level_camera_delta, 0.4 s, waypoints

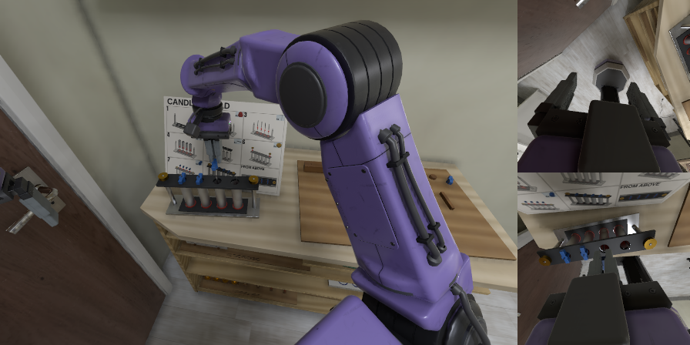R -119 379 463, 0 100 -5, 100 0 -5, 9. L -412 320 195, 0 100 0, 83 0 56, 94. Base. Head -34 43. Camera 1426, 0 69 73, 100 0 0

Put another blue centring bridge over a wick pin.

R499506501500501501491 L500500499 B500500500
